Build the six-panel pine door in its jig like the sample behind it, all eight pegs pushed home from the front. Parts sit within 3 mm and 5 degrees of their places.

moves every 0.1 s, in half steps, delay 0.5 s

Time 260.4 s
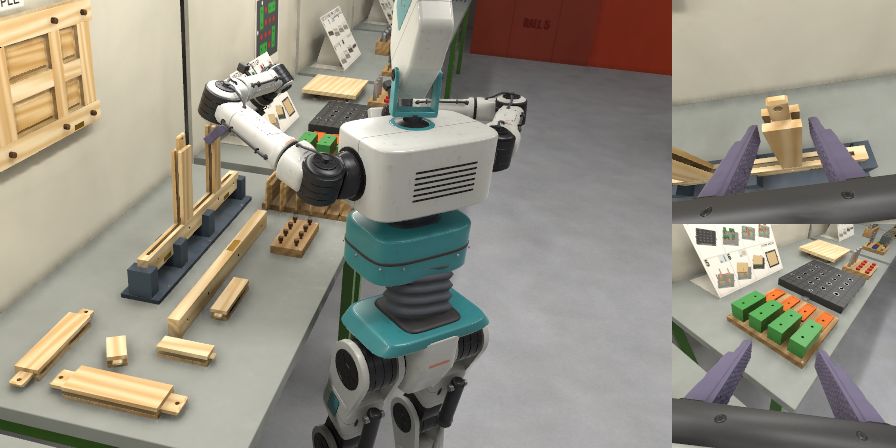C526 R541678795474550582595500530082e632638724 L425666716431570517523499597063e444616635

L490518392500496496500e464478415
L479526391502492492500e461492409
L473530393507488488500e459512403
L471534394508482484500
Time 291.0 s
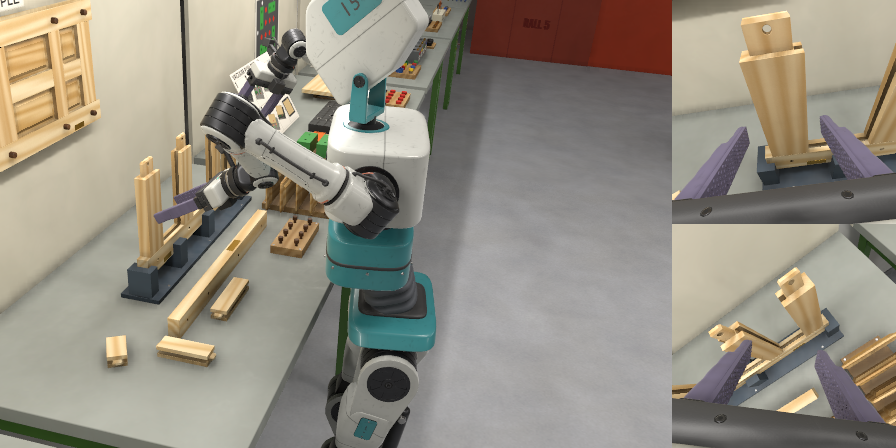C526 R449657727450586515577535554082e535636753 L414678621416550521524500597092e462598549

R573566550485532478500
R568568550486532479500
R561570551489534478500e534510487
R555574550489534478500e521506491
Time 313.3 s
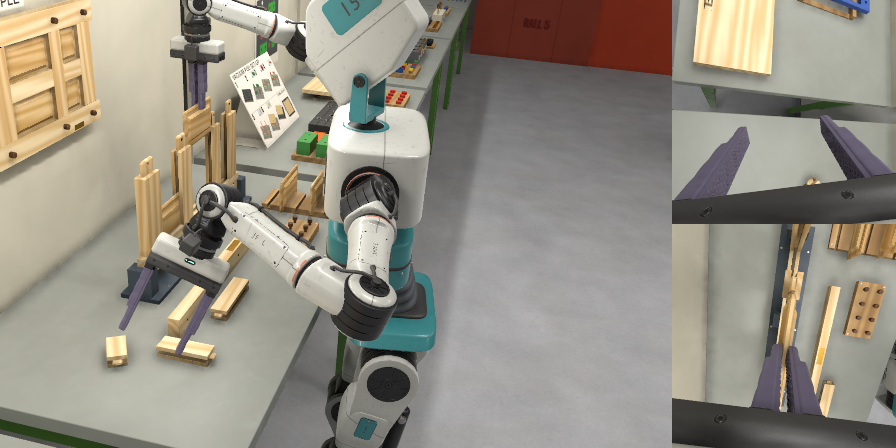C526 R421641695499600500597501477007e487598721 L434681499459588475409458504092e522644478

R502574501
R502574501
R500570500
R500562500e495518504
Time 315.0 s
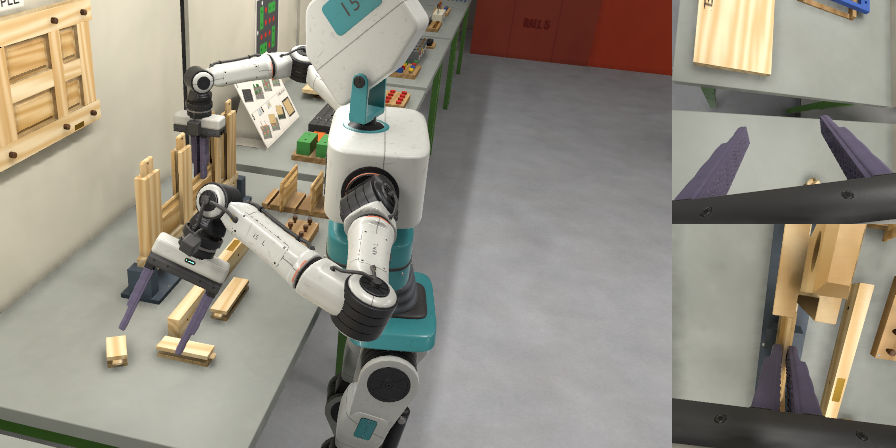C526 R421688695499600500597501477007e487615731 L434681499459587475409458504092e522644478

R522460496
R545442488
R569442482e541474520
R573446496e549478524
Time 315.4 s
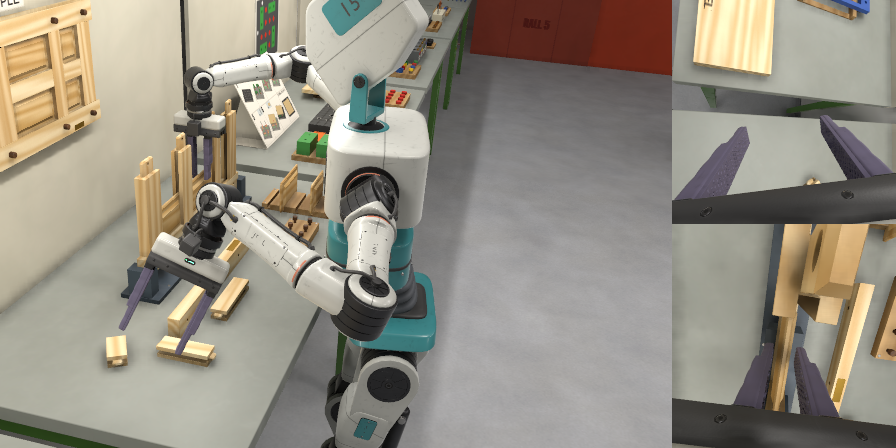C526 R421688695499600500597501477027e487615731 L434681499459588475409458504092e522644478

R562444520
R556454544
R559472563
R565490573
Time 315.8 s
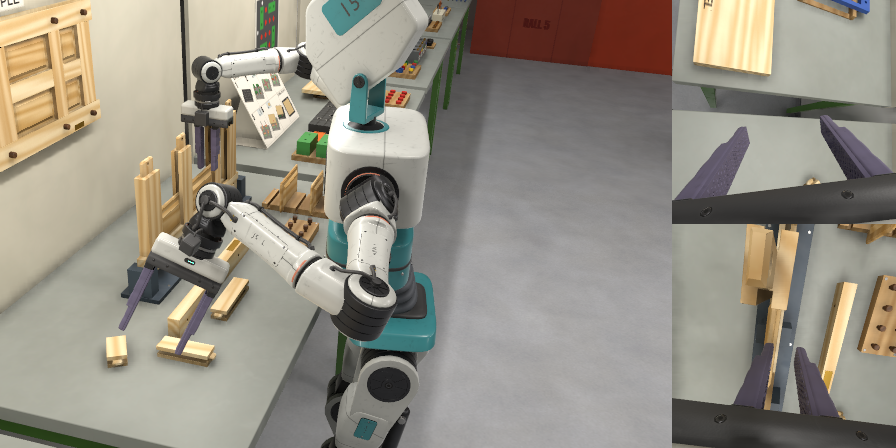C526 R428679693499600500597501477027e491613733 L434681499459588475409458504092e522644478

R571504574
R573514571
R576520566
R577526564502500496503
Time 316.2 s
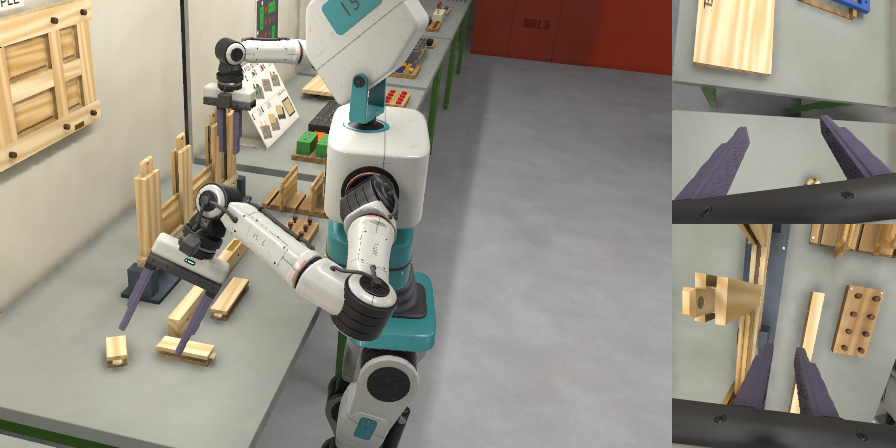C526 R442669699499600500597501477027e503611740 L434681499459588475409458504092e522644478

R578530562
R567528552
R549522535
R535516523
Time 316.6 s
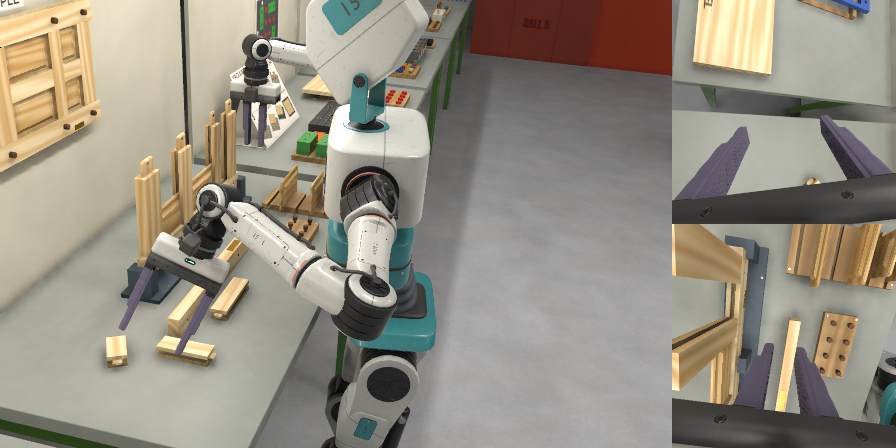C526 R457670715498600499597501477027e519622749 L434681499459588475409458504092e522644478

R530516521
R532516521e536520497 Le498500499
R543522530e549520492
R561532539e578526485
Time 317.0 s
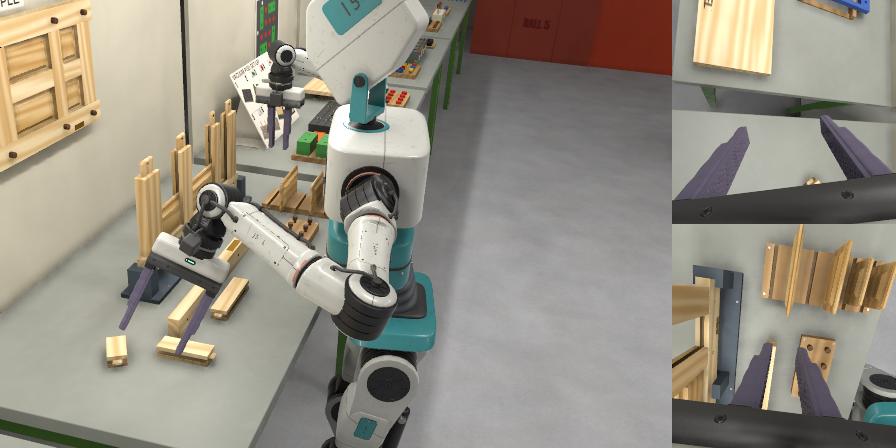C526 R473676727499600499597501476030e536637753 L434681499459588475409458504092e522644478

R573542546e597526475
R577548546e602516466
R578552542e607498457
R576554536e606480450
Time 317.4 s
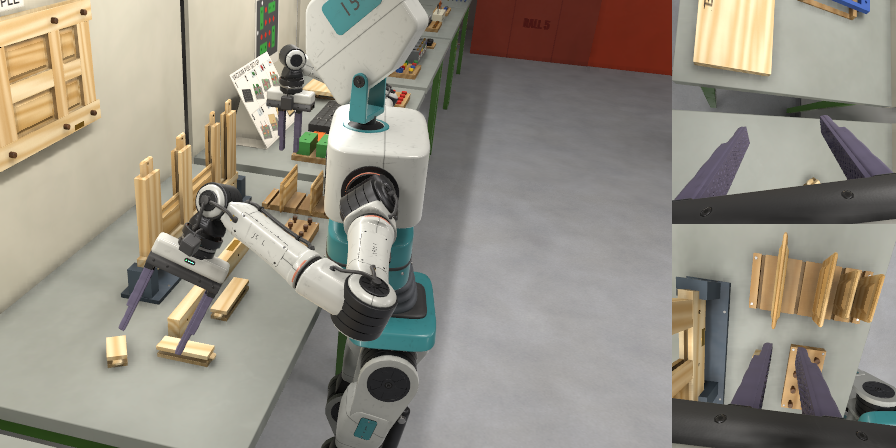C526 R480679732500600500597500477030e543644752 L434681499459588475409458504092e522644478

R571554529e594470448
R560552523e567480454
R543538514
R518518505
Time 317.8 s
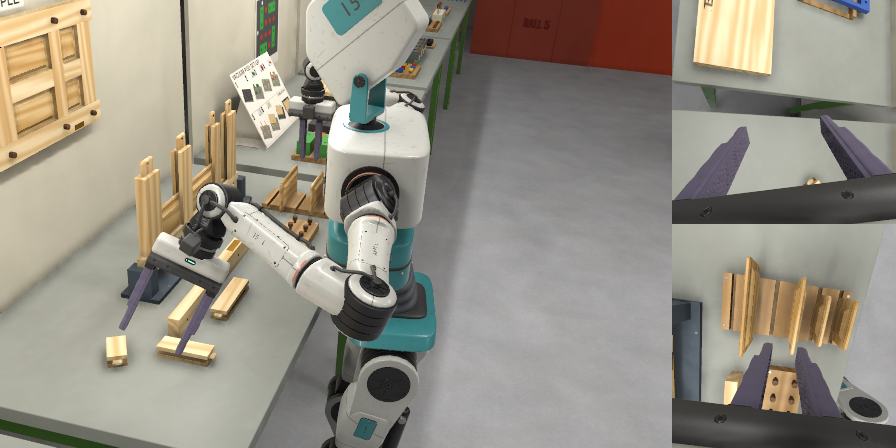C526 R496689742500600500597500477030e563649747 L434681499459588475409458504092e522645478

hold
hold
hold
R500514500
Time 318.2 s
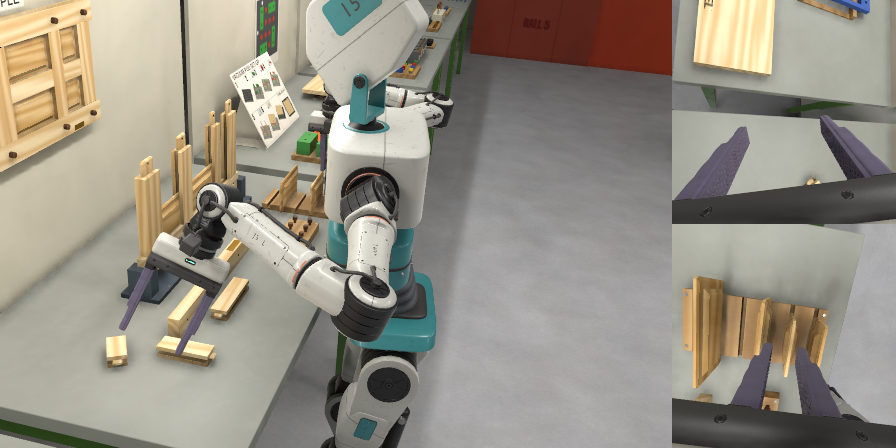C526 R511701748500600500597500477030e584644735 L434681499459588475409458504092e522645478

R500528500
R500534500
R500530500
R500518500
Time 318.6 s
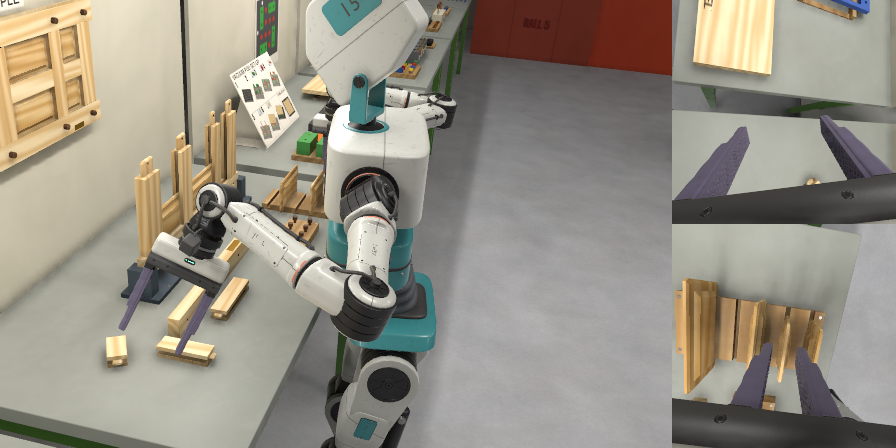C526 R511702748500600500597500477030e585645735 L434681499459588475409458504092e522645478

hold
hold
R500500500502500501470
hold
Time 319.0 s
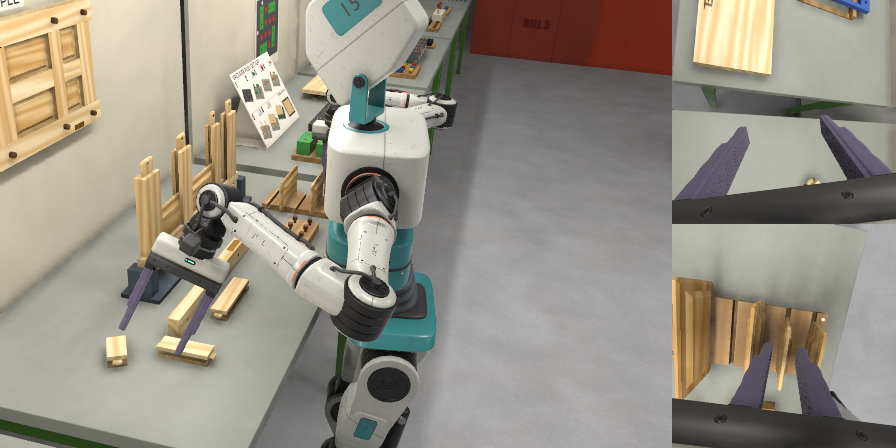C526 R511708748500600500597500477030e585644734 L434681499459588475409458504092e522645478

hold
hold
hold
hold
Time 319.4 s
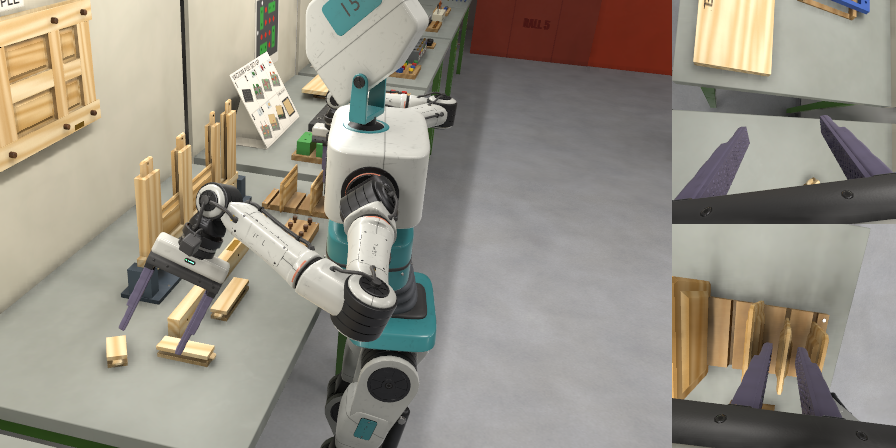C526 R511709748500600500597500477030e585644734 L434681499459588475409458504092e522645478

R500496500
R500480500
R500462500e496502503
R500446500e495496504
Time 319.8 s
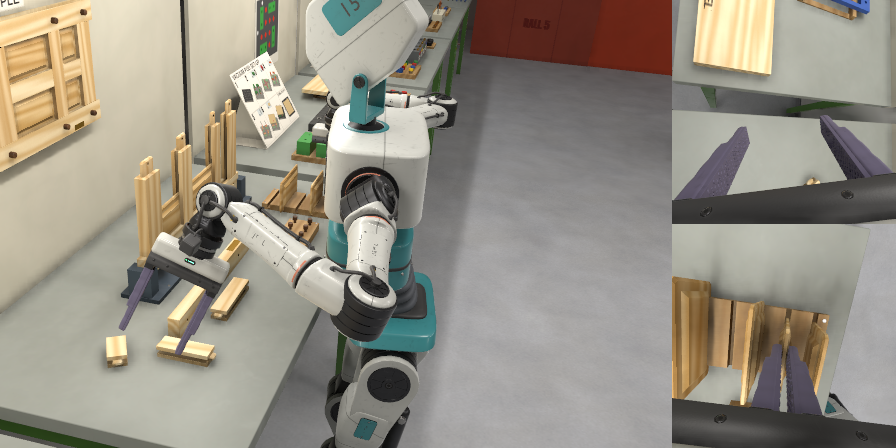C526 R511709748500600501597500477007e586644734 L434681499459588475409458504092e522645478

R500436500e497470505
R500426500e495450504 Le500498500
R501422498e497444501
R500428500e498448499
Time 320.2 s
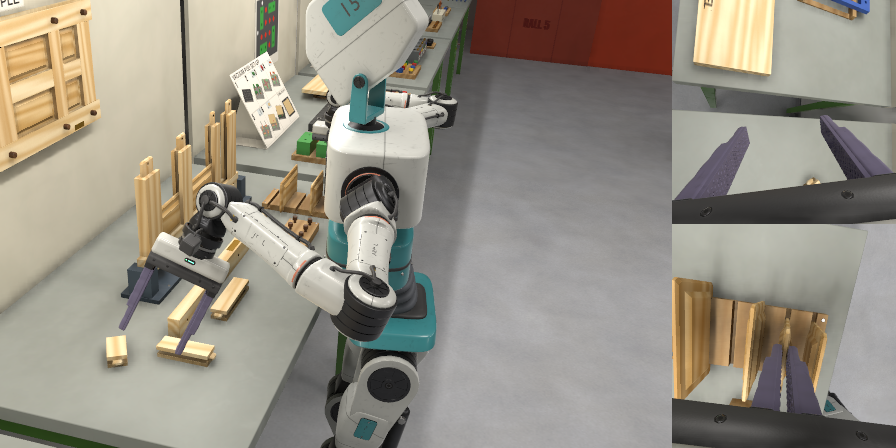C526 R512706748500600501597500477007e586644734 L434681499459587475409458504092e522645478

R500442500e497450496
R500468500e497464496
hold
hold
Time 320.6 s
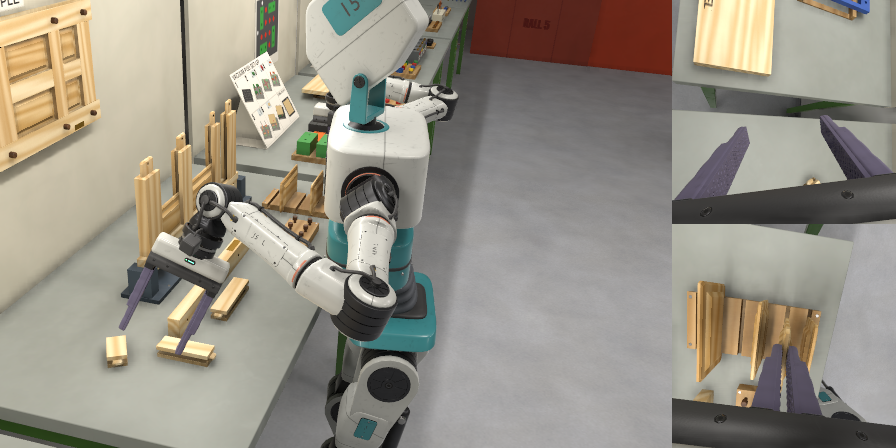C526 R511691748500600501597501477007e585638735 L434681499459587475409458504092e522645478

R500500500
R496494498499500502500
R481468492498496508500
R460442485498490517500e497484501
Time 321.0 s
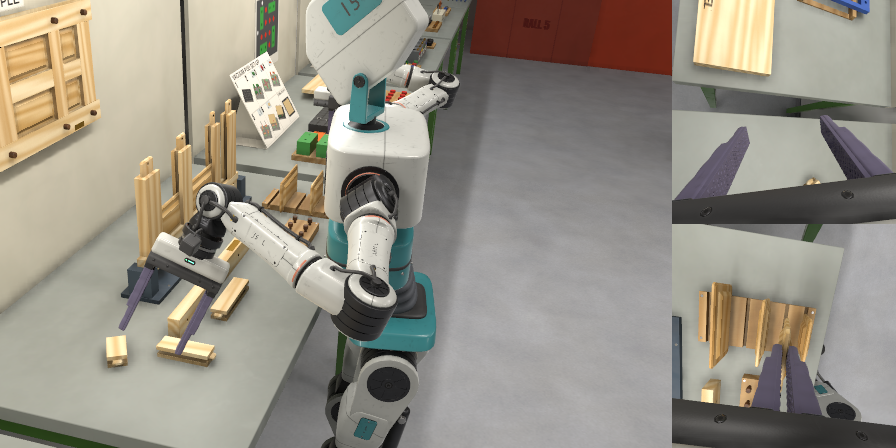C526 R511681748500600501597500477007e584628734 L434681499459587475409458504092e522644478

R433440478497484530500e496492503
R411450471493478542500
R398462470492476545500
R394468473493478544500
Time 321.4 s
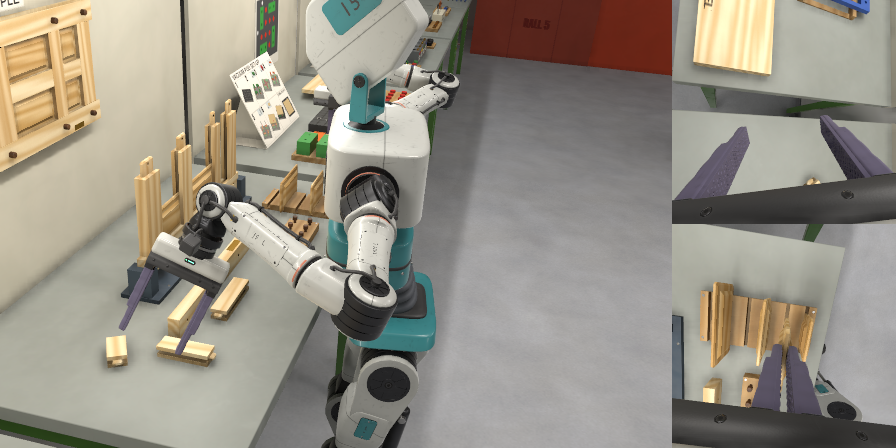C526 R510678747497600500597503478007e584628735 L434681499459587475409458504092e522644478

R394464473494482537500
R399458473495488531500
R405450479498496521500
R412440482501502512500
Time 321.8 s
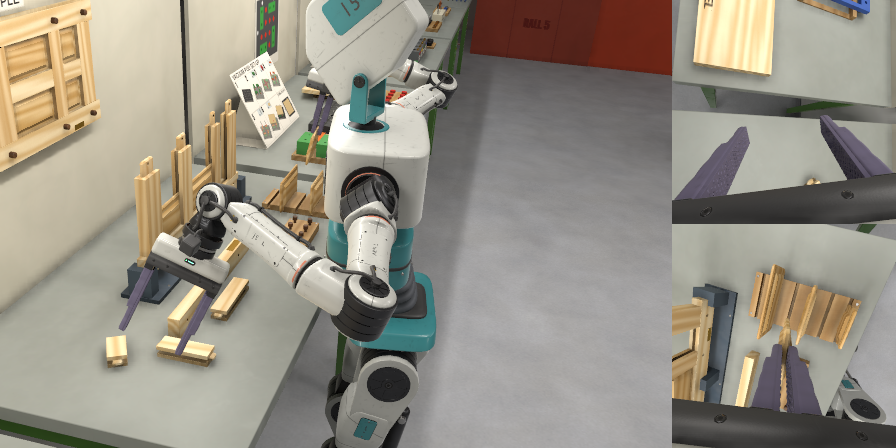C526 R495667742474596495596525490007e582628736 L434681499459588475409458504092e522644478

R423434484502506501500e372508549
R434434487502510492500
R454450493503510490500
R474470497504506493500
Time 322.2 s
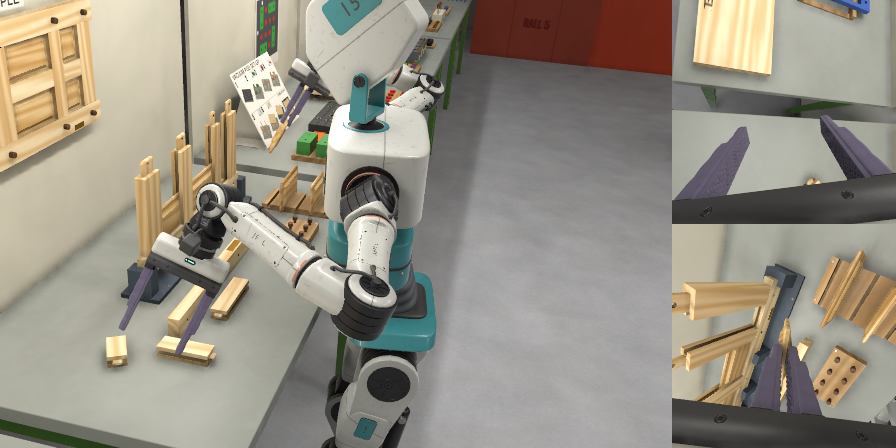C526 R470657736450586487587550499007e570633744 L434681499459587475409458504092e522644478

R487478500503506495500
R487480500502506496500
R485482499502506496500e451494494
R486480497501504494500e458484493
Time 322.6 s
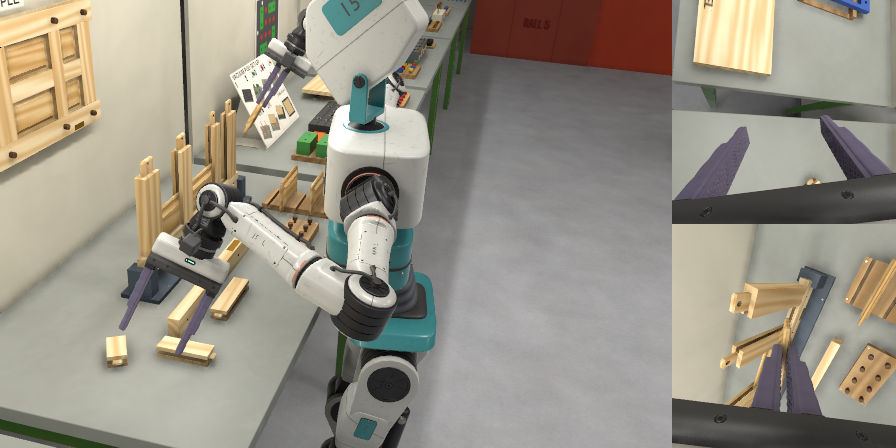C526 R455644733453588490588546495007e541636753 L434681499459588475409458504092e522645478

R486480497501504494500e470472493
R483478498503506495500e479464493
R480474499504508493500e480454491
R479472498505508491500e482442488
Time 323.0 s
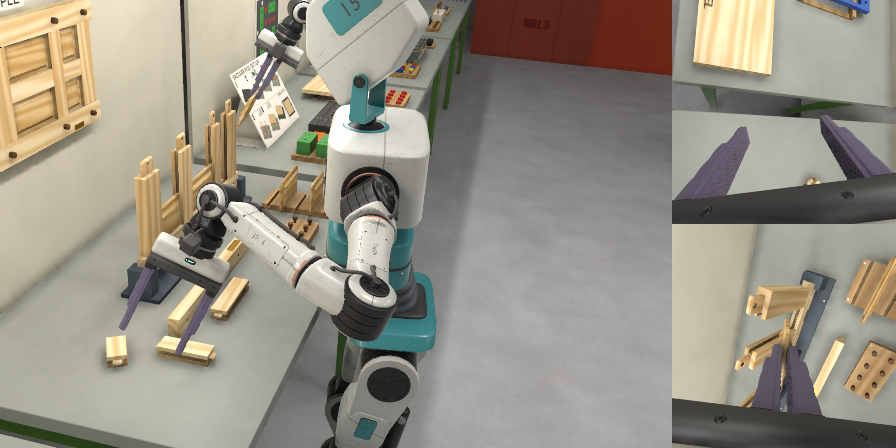C526 R452640733456589494589544492007e530637753 L434681499459587475409458504092e522645478

R478470499503510490500e481442485
R478470499503510490500e478446481
R474472497505510491500e476444478
R457474495506512489500e462438469
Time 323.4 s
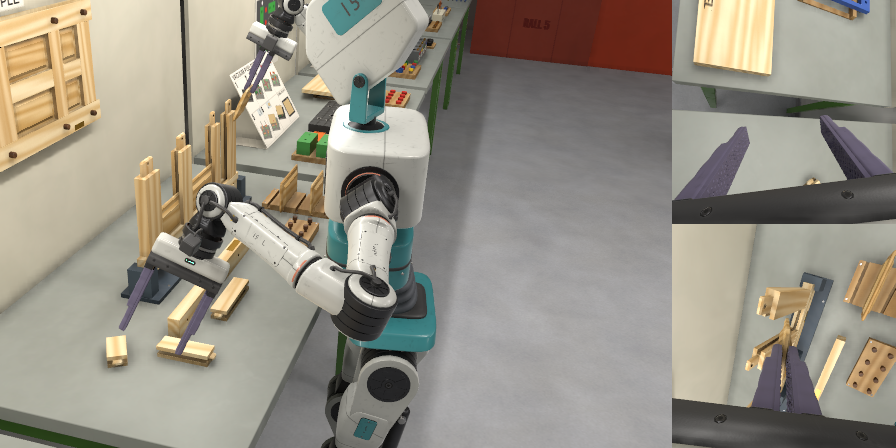C526 R449636732460592497591539489007e523631752 L434681499459587475409458504092e522644478

R446478496504512488500e451436460
R461488497504508493500e470458471
hold
hold
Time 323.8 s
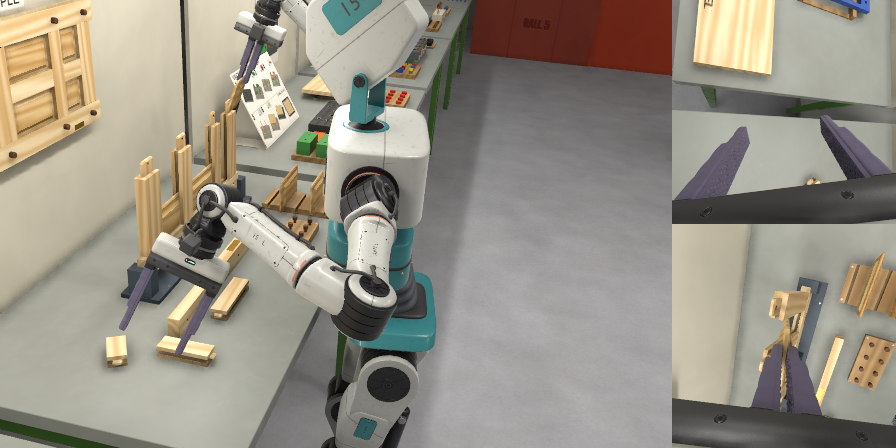C526 R444629732468595501593532483007e518619748 L434681499459587475409458504092e522644478

hold
R496510500498500495500
R490518502497500489500e487492491
R487520502496500486500e481484485
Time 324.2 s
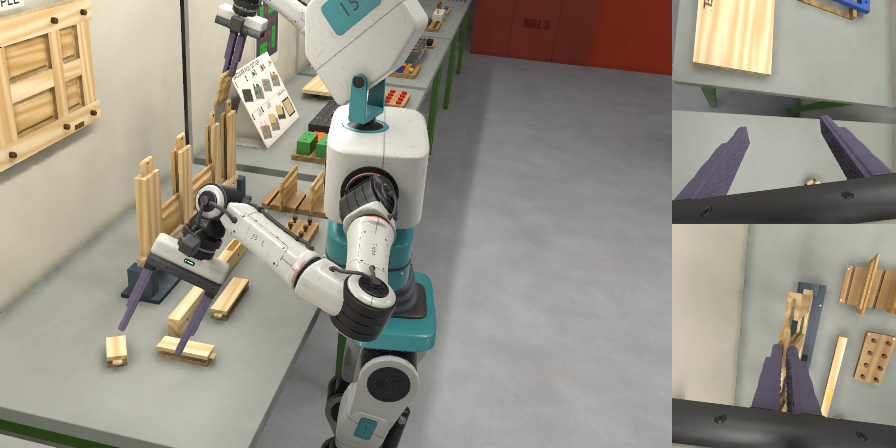C526 R435625731475597506594525477007e510606741 L434681499459588475409458504092e522644478

R487518502495500484500e476476478
R486518504496500482500e469476472
R485514503496500482500e464482469
R486516504498500483500e461488472
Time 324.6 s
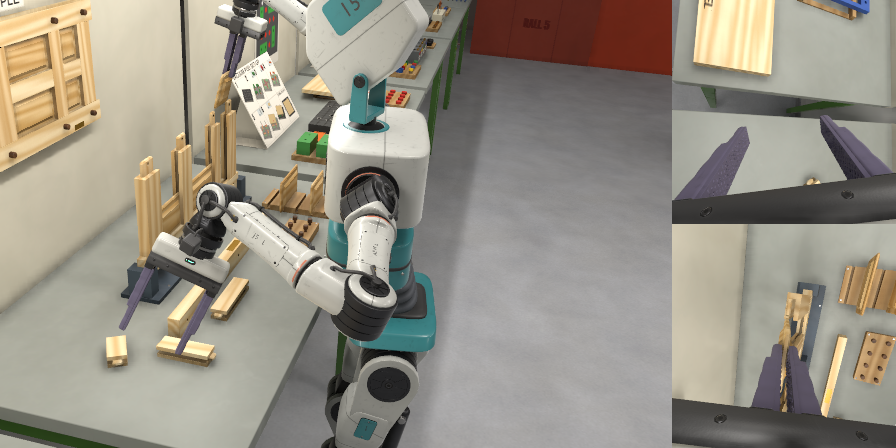C526 R435627731477597505595523477007e510606741 L434681499459587475409458504092e522645478

R489516503499500486500e466490475
R493514501498500492500e482496486
R497512501
R500512500
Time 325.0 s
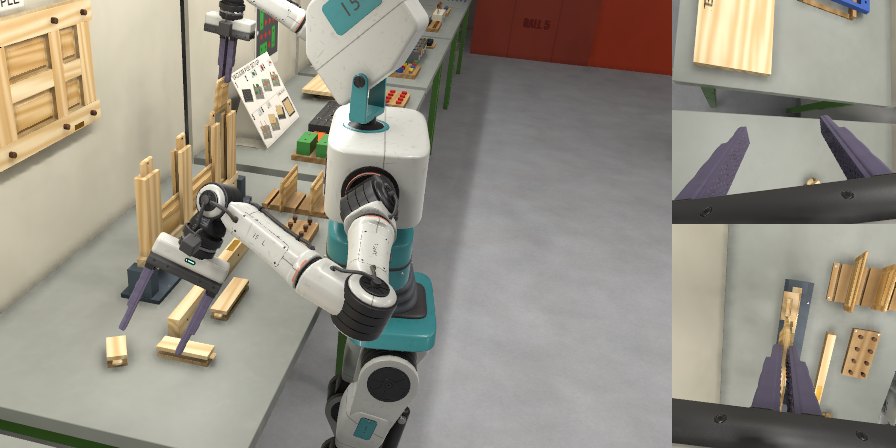C526 R432631732490600502597510477007e504602736 L434681499459588475409458504092e522644478

R502514501
R500516500
R500518500
R500512500
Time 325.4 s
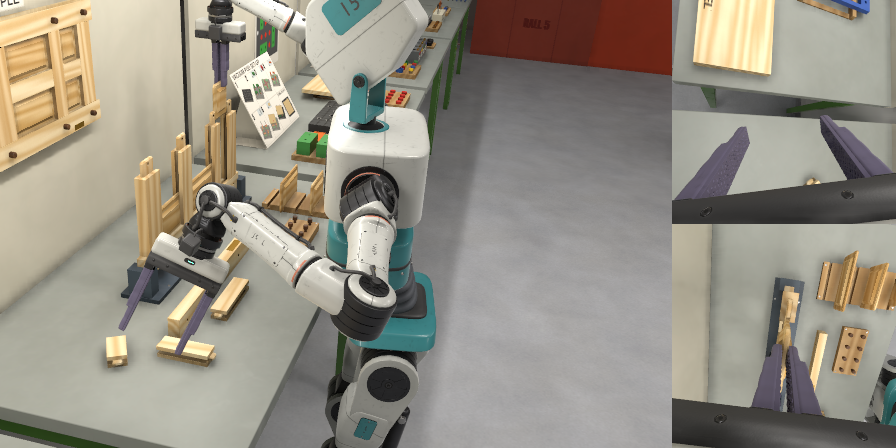C526 R430634732499600500597501477007e497600731 L434681499459588475409458504092e522644478

hold
hold
R501528498
R501560498
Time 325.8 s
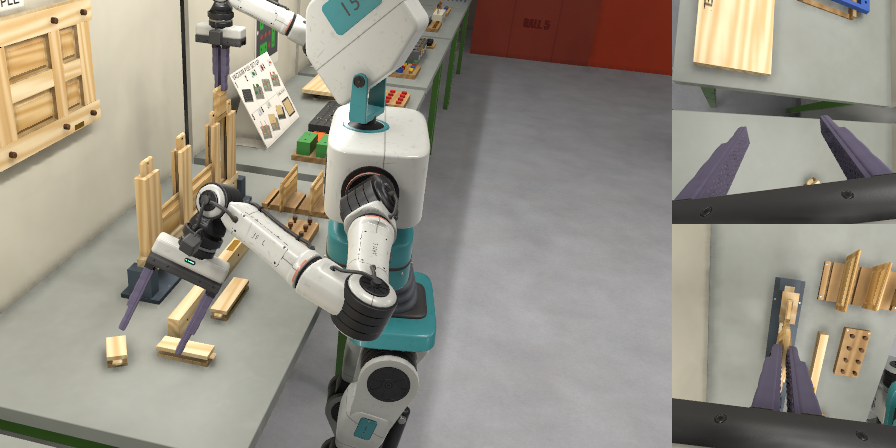C526 R430638732499600500597501477007e498602733 L434681499459588475409458504092e522644478

R499574502
R499572502e514526521
R500574500
R501574498
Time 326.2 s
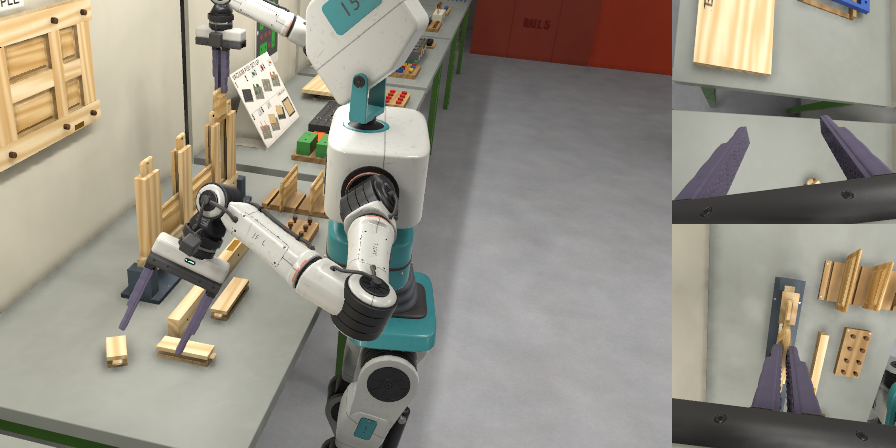C526 R430639732499600500597501476007e499602733 L434681499459588475409458504092e522644478

R500574500
R500574500
R500574500e505524512
R500572500e504518509
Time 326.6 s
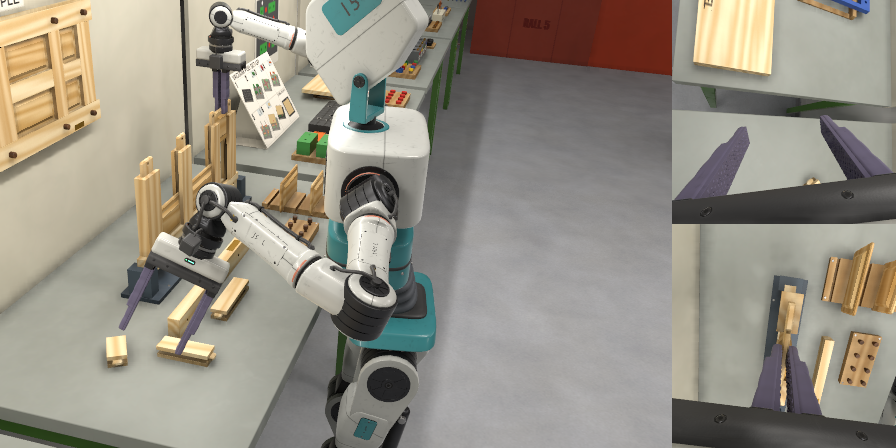C526 R430655732499600500597501477007e502609738 L434681499459588475409458504092e522644478

R500564500
R500552500
R500540500
R500528500
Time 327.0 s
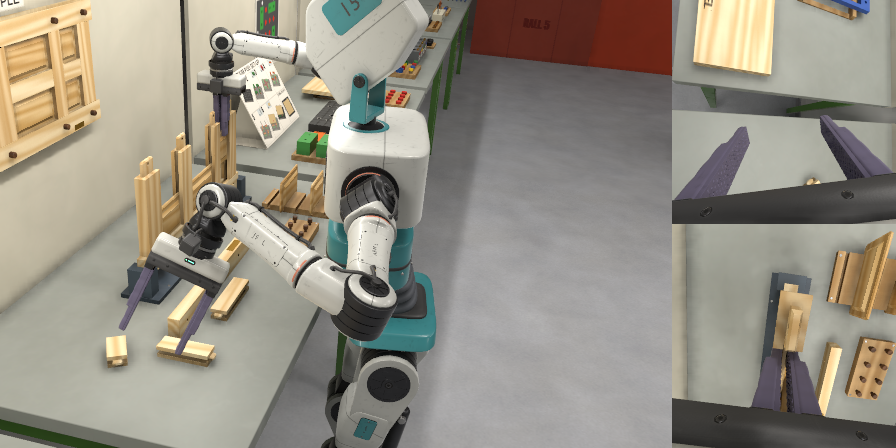C526 R430672732499600500597501476007e504616742 L434681499459588475409458504092e522644478

R500514500
R500504500
hold
hold
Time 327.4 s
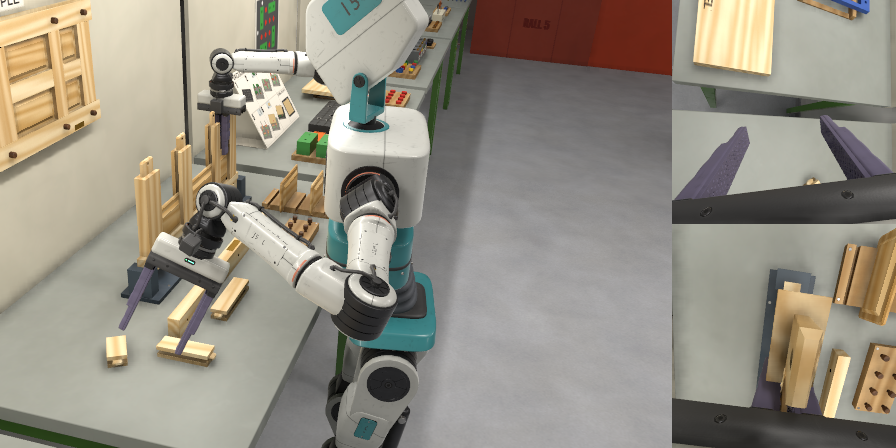C526 R430686732499600500597501476007e505621744 L434681499459588475409458504092e522644478

R500502500500500500520
hold
hold
hold
hold
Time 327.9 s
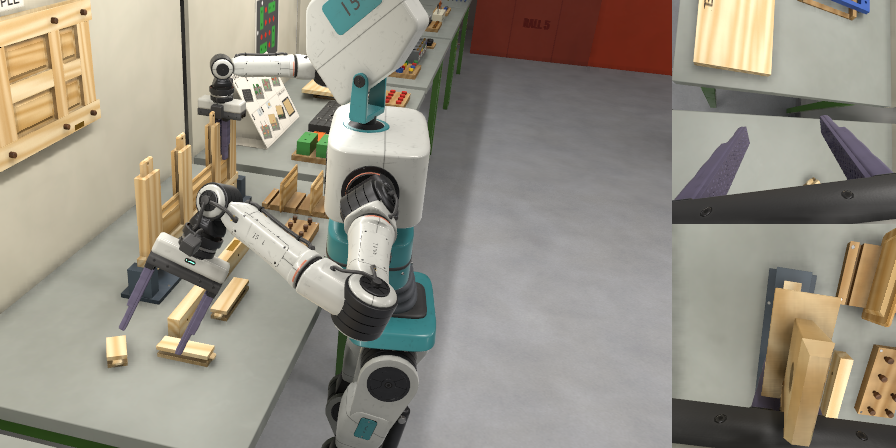C526 R430688732499600500597501476007e505621745 L434681499459588475409458504092e522644478

hold
R508484498
R523458494
R547442489
R570442483
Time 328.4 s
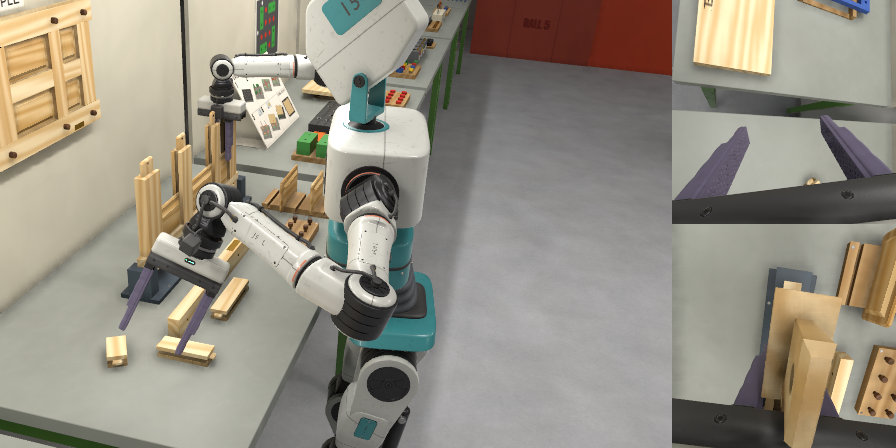C526 R430688732499600500597501476027e505621745 L434681499459588475409458504092e522644478

R570452467e547500514
R552462441e523490503
R532478419e498482495
R515496404
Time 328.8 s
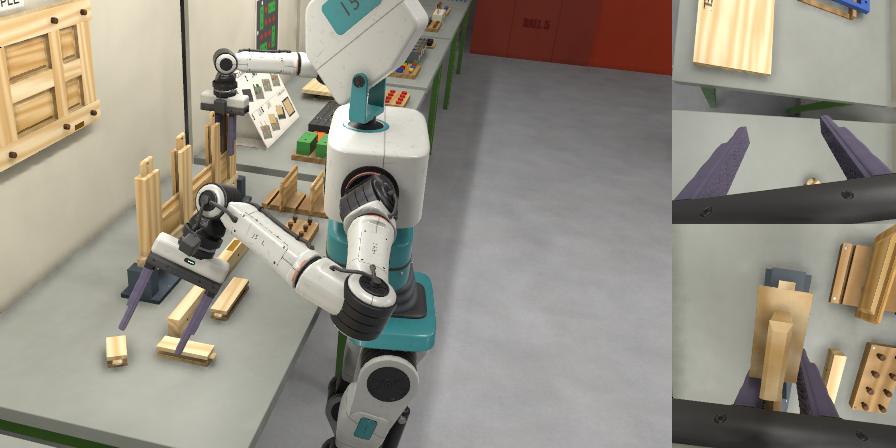C526 R435681731499600500597501476027e509621746 L434681499459588475409458504092e522644478

R507512397
R504520395
R504526395
R503528397e451472469
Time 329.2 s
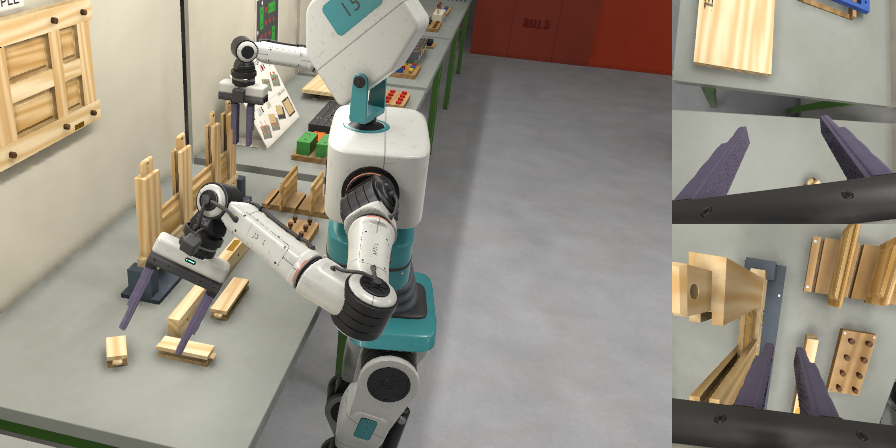C526 R446673722498600500597502476027e516621748 L434681499459587475409458504092e522645478

R505530398e449470464
R505532398e446476462
R505536398496500498505e439480454
R504538400e437482448
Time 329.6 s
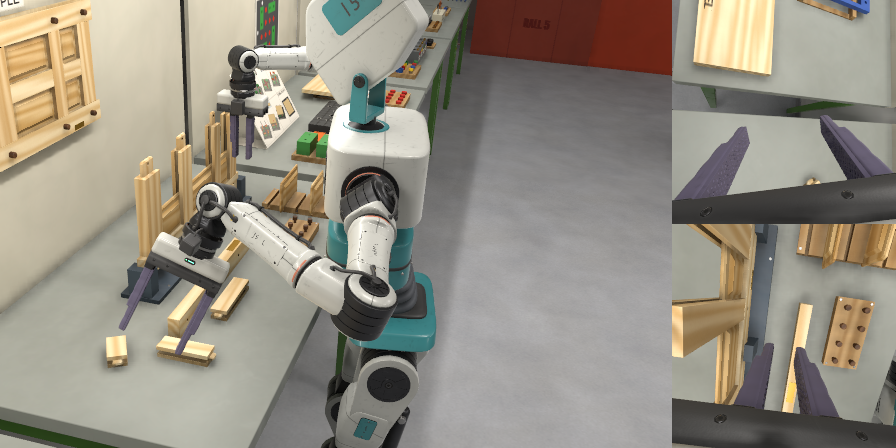C526 R448675700499600501597501476027e510616745 L434681499459587475409458504092e522644478

R504540400498500499537e435488443
R504540400e436492436
R503542402e438496430
R503544402e441500428
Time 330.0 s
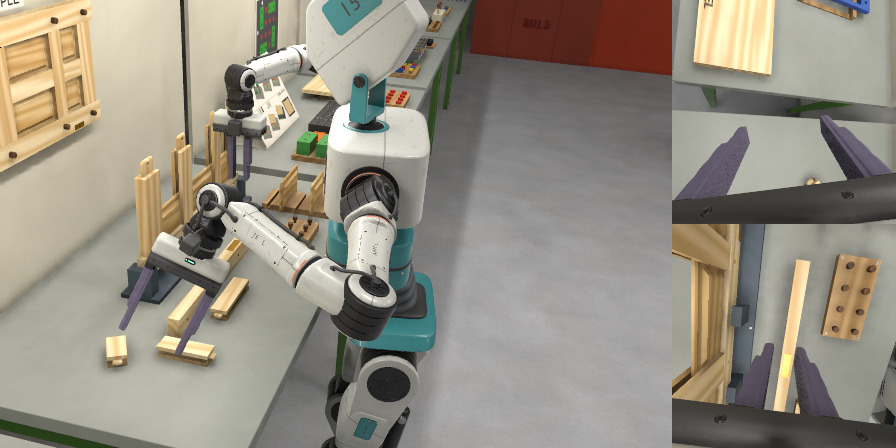C526 R449682677499600501597501476027e498610737 L434681499459587474409458504092e522644478

R505546403e444506422
R504546404e448512420
R503548406e451516417
R504552407e456524413
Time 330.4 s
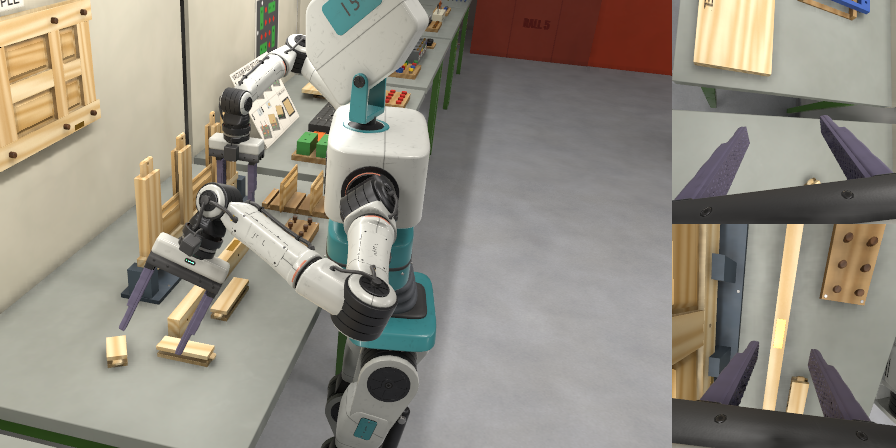C526 R451692653500600501597500476064e480606719 L434681499459588475409458504092e522644478

R503556411e463528412
R502558412e468536415
R501558421e475538423
R502558433e483536434
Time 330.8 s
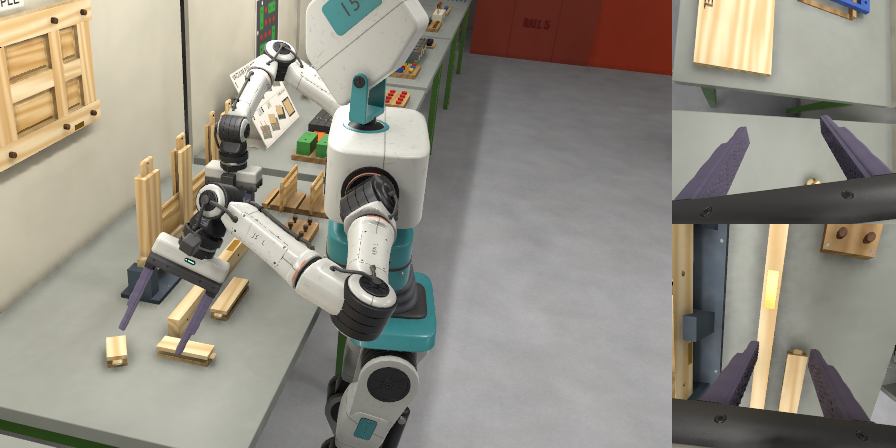C526 R451701635500600501597500476064e471608705 L434681499459587474409458504092e522644478

R502544454e491526454
R501520480
R499504497
R499500502497500501500
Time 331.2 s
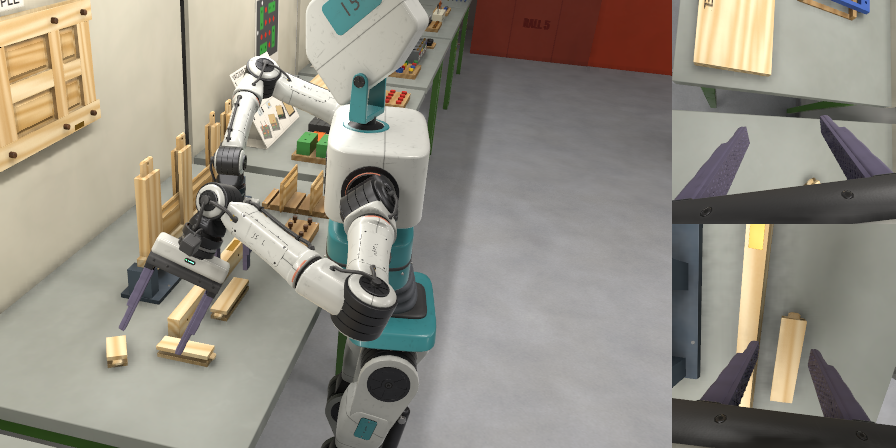C526 R452715614500600501597500476064e461616681 L434681499459587475409458504092e522644478

hold
hold
R500512500
R499526502
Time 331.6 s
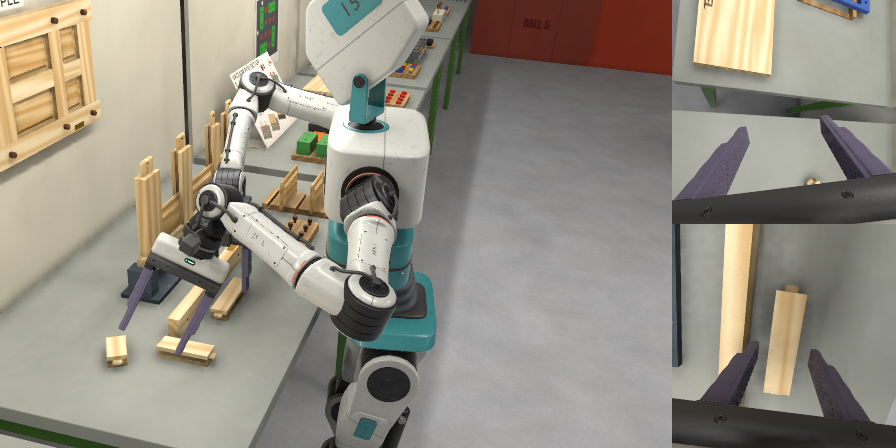C526 R453720608500600501597500476064e460620674 L434681499459587475409458504092e522644478

R499532502
R498528499
R500516500
hold
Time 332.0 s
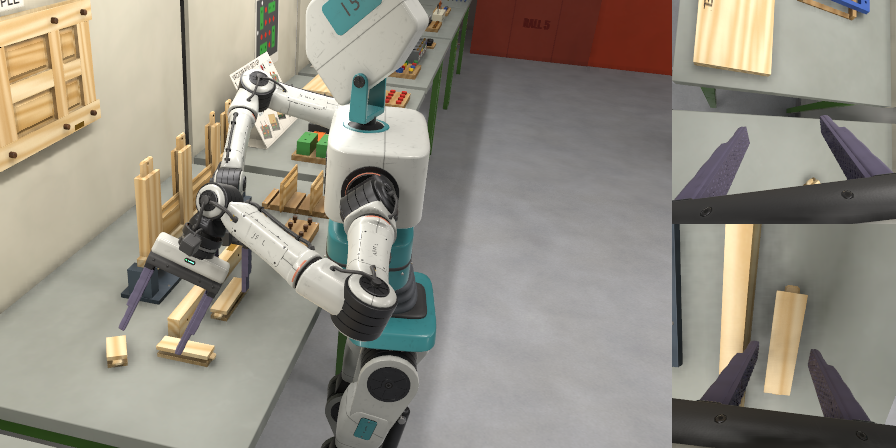C526 R453721608500600499597500476064e460620675 L434681499459587475409458504092e522644478

R500500500
R500500500500500500460
R500500500500500500460
R500500500500500500460
